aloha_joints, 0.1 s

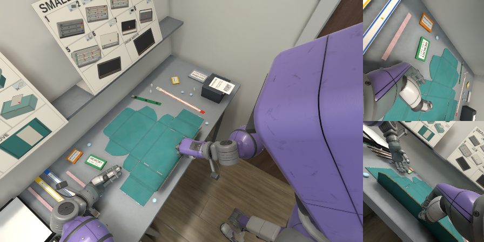R joints 49 39 -58 133 -3 -76 53, 443 -60 896, 32 3 -95, 91 27 32, 0, tips 15 40 124, 20 53 126, 4 51 124, -12 47 121. L joints 69 28 -26 52 91 -78 57, 603 150 911, -16 -98 -10, -55 0 84, 50, tips 15 -15 124, 21 -79 126, 4 -79 125, -12 -80 122. Torso joints 448. Base. Camera 253 192 1620, 34 -44 -83, -79 -62 0
[1.208, 0.493, -0.452, 0.904, 1.584, -1.364, 1.003, 0.52, 0.015, -0.015, 0.124, 0.021, -0.079, 0.126, 0.004, -0.079, 0.125, -0.012, -0.080, 0.122, 0.860, 0.678, -1.012, 2.314, -0.054, -1.326, 0.933, 0.00, 0.015, 0.040, 0.124, 0.020, 0.053, 0.126, 0.004, 0.051, 0.124, -0.012, 0.047, 0.121, 0.448, 0.000, 0.000, 0.000]

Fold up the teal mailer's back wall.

[1.212, 0.491, -0.452, 0.896, 1.584, -1.365, 0.999, 0.52, 0.015, -0.015, 0.125, 0.021, -0.079, 0.126, 0.004, -0.080, 0.125, -0.012, -0.080, 0.122, 0.942, 0.655, -0.960, 2.353, 0.091, -1.443, 0.885, 0.00, 0.016, 0.068, 0.111, 0.020, 0.032, 0.116, 0.005, 0.045, 0.121, -0.011, 0.043, 0.119, 0.448, 0.000, 0.000, 0.000]
